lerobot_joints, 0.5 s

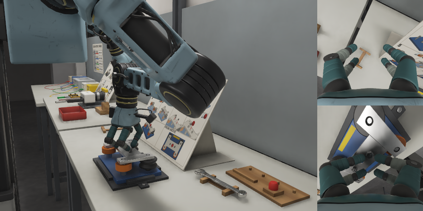R joints 45 20 -93 117 -134 89 55, 231 16 66, -5 7 -100, -75 -66 0, 16, tips 19 -16 109, 19 16 109, -19 15 109, -19 -16 109. L joints 24 111 -46 134 -120 50 -16, 397 429 224, 42 20 -88, 42 -91 0, 56, tips 19 36 131, 19 -36 131, -19 -36 131, -19 36 131. Torso joints 842. Base. Camera -11 -735 353, 42 89 -19, 90 -43 0
{"right_j1.pos": 44.7, "right_j2.pos": 20.3, "right_j3.pos": -92.7, "right_j4.pos": 117.2, "right_j5.pos": -133.6, "right_j6.pos": 89.0, "right_j7.pos": 55.3, "right_grip.pos": 14, "right_thumb_x.pos": 18.6, "right_thumb_y.pos": -16.4, "right_thumb_z.pos": 109.2, "right_index_x.pos": 18.6, "right_index_y.pos": 15.8, "right_index_z.pos": 109.3, "right_middle_x.pos": -18.6, "right_middle_y.pos": 15.4, "right_middle_z.pos": 108.7, "right_ring_x.pos": -18.6, "right_ring_y.pos": -15.5, "right_ring_z.pos": 108.7, "left_j1.pos": 23.7, "left_j2.pos": 110.9, "left_j3.pos": -45.6, "left_j4.pos": 133.7, "left_j5.pos": -120.2, "left_j6.pos": 50.4, "left_j7.pos": -16.1, "left_grip.pos": 50, "left_thumb_x.pos": 18.6, "left_thumb_y.pos": 36.1, "left_thumb_z.pos": 130.8, "left_index_x.pos": 18.6, "left_index_y.pos": -36.0, "left_index_z.pos": 130.9, "left_middle_x.pos": -18.6, "left_middle_y.pos": -36.1, "left_middle_z.pos": 131.0, "left_ring_x.pos": -18.6, "left_ring_y.pos": 36.2, "left_ring_z.pos": 131.1, "t1.pos": 842.2, "forward.pos": 0.0, "left.pos": 0.0, "turn_left.pos": 0.0}

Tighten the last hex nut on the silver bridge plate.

{"right_j1.pos": 59.6, "right_j2.pos": 18.2, "right_j3.pos": -105.0, "right_j4.pos": 117.1, "right_j5.pos": -122.3, "right_j6.pos": 84.4, "right_j7.pos": -9.7, "right_grip.pos": 14, "right_thumb_x.pos": 18.6, "right_thumb_y.pos": -16.7, "right_thumb_z.pos": 109.2, "right_index_x.pos": 18.6, "right_index_y.pos": 15.6, "right_index_z.pos": 109.2, "right_middle_x.pos": -18.6, "right_middle_y.pos": 15.5, "right_middle_z.pos": 108.4, "right_ring_x.pos": -18.6, "right_ring_y.pos": -14.9, "right_ring_z.pos": 108.1, "left_j1.pos": 23.8, "left_j2.pos": 110.9, "left_j3.pos": -45.6, "left_j4.pos": 133.7, "left_j5.pos": -120.2, "left_j6.pos": 50.3, "left_j7.pos": -16.1, "left_grip.pos": 50, "left_thumb_x.pos": 18.6, "left_thumb_y.pos": 36.5, "left_thumb_z.pos": 130.8, "left_index_x.pos": 18.6, "left_index_y.pos": -35.8, "left_index_z.pos": 130.8, "left_middle_x.pos": -18.6, "left_middle_y.pos": -35.9, "left_middle_z.pos": 131.0, "left_ring_x.pos": -18.6, "left_ring_y.pos": 36.5, "left_ring_z.pos": 131.2, "t1.pos": 842.2, "forward.pos": 0.0, "left.pos": 0.0, "turn_left.pos": 0.0}
